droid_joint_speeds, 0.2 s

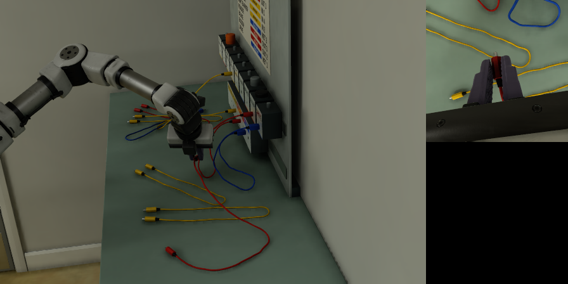R joints -40 115 100 94 92 98 -124, 801 47 154, 15 52 -84, 96 -28 0, 13. Torso joints 605. Base. Camera 688 -1371 871, 10 90 -43, 99 -14 -6

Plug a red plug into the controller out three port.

[-0.78, -0.34, -0.50, 0.04, 0.50, -0.39, 1.54, 1.00, -0.006, 0.000, 0.000, 0.00]
